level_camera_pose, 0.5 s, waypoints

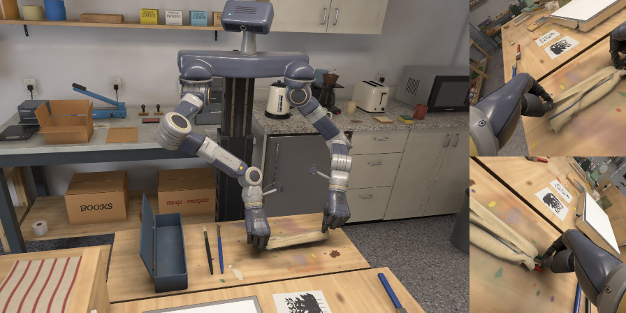R 122 757 867, 0 100 0, 25 0 -97, 0, tips 15 42 124, 16 54 126, 7 43 72, -10 40 64, -21 39 58. L 345 713 921, -24 97 -5, -6 3 100, 0, tips 12 -41 124, 17 -51 126, 6 -45 63, -10 -43 56, -22 -42 51. Base. Camera 777, 2 44 90, 100 -5 0
R530689467500600500525500403000t500500500i500500500m500500500r500500500l500500500 L586678480476597495494503600000t500500500i500500500m500500500r500500500l500500500 B500500500

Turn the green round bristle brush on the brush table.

R530690467500600500525500403000t501503500i500495499m500500498r500500499l500500498 L584672484476597495494503600000t504487496i502513495m500500501l501501501
